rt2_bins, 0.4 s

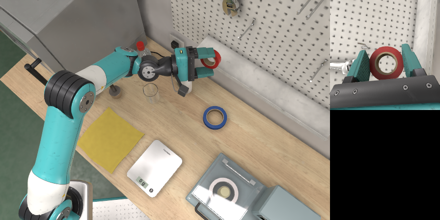R 608 -608 1406, 1 -100 -5, -39 4 -92, 59. Camera 184 -498 2162, 35 5 -93, -9 -99 -9

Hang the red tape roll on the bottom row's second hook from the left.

0 131 123 143 121 113 124 121
